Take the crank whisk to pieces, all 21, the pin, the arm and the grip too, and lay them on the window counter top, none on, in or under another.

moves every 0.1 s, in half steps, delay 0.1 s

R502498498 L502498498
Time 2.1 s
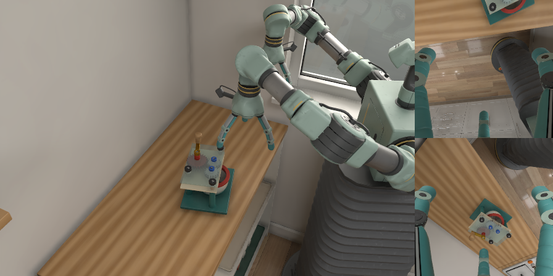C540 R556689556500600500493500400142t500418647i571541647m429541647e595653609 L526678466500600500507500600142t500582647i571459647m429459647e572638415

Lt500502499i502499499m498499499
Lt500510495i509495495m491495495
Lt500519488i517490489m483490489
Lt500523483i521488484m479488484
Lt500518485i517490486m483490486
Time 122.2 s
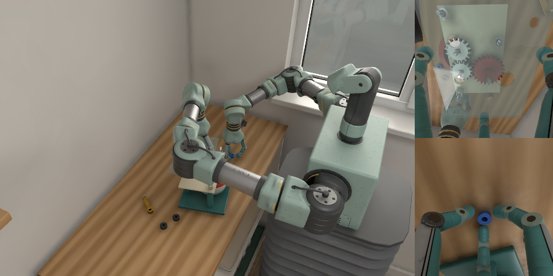C540 R526785562500600500541500409032t500476647i521512646m479511647e589707589 L486737513500600500404500473142t500586644i574459645m427459645e485683440

R501472496 L403528389498510500500e469524408
R499444496e495466505 L405538392498510500500e471532409
R492406488500496500500i501501500e491468502 L407544394498510500500t501487504e478532414
R484380478500494500500e474432499 L407548394500510500500e486526418
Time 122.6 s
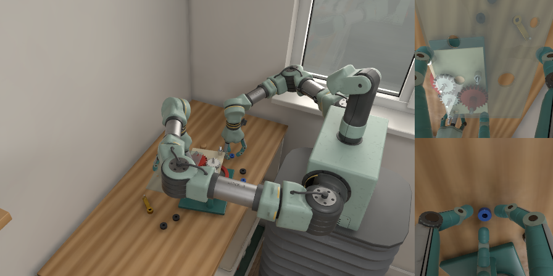C540 R526781562500600500541500409038t500473647i523513646m477513647e589704590 L471743497500600500402500478142t500586644i574459645m427459645e480687425

R470370464500490500500 L407554394500510500500t501488504m507506503e486528424
R457370449500490500500 L409558394500510502500
R443378436500488500500 L410562397500510502500
R431388425500488498500 L412566399500510502500
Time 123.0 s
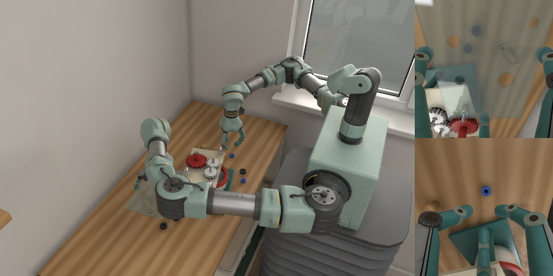C540 R521761557499600500546500411038t500473647i523514646m476513647e582693589 L456751481500600500401500484142t500586644i573459645m427459645e478691413

R422400418500488500500 L413572403500510500500
R418410410500488500500 L417576404500510500500
R413422403500488500500 L420584409500508502500
R411434401500488500500 L425590414500508502500
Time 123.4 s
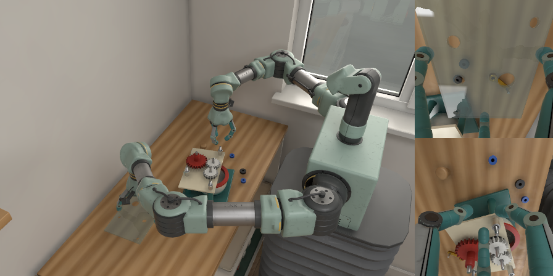C540 R508746545500600500551500414038t500473647i523514646m476513647e567684580 L441763466501600500401501489142t500586644i573459645m427459645e478697406

R410452399500488500500 L435598426
R413470403 L449602439
R429494423 L469592459t501488504i488512505m507505503
R454512446 L486572477
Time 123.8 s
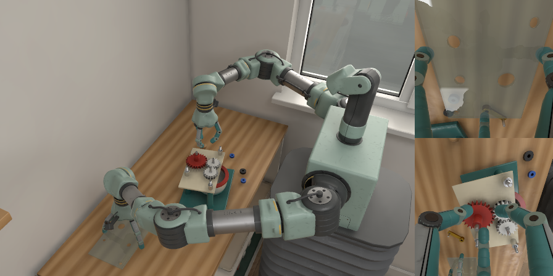C540 R494739529500600500556500417038t500473647i523514646m476513647e551680567 L431779455501600500400501492142t500586644i573459645m427459645e480706406

R477516471 L498544491
hold
hold
hold
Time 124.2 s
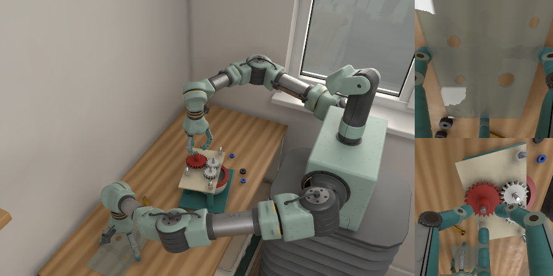C540 R489741524500600500557500418038t500473647i523514646m476513647e548681564 L429787453500600500400500492142t500586644i573459645m427459645e480710407

hold
hold
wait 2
R506500503 L506494501
hold
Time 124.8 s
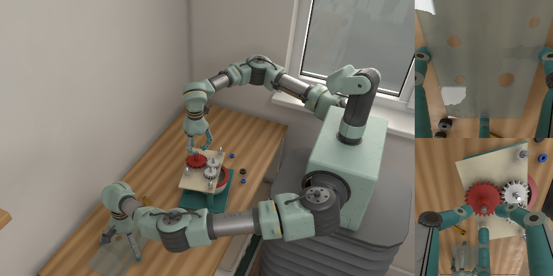C540 R489741524500600500557500418038t500473647i523514646m476513647e548682564 L429787453500600500400500492142t500586644i573459645m427459645e480710407

L506494501
hold
hold
R504514501 L504496501t501491503i491509504m505503502
R504530503 Lt500497502i497503502m502501501
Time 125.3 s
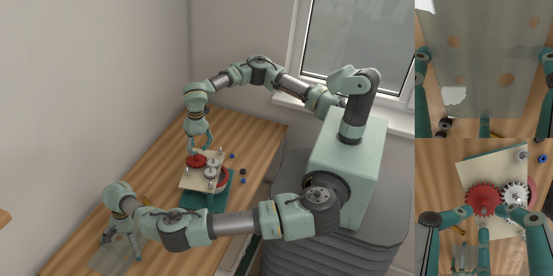C540 R489742524500600500557500418038t500473647i523514646m476513647e548682564 L429787453500600500400500492142t500586644i573459645m427459645e480710407

R504544503 Lt500501500i501500500m499500500
R504548503 Lt500502500i502499499m498499500
R504538501 Lt500502498i502499498m497499499
R504528499500498500500t500504500i497498500m504498500 Lt500504497i503498497m497498498
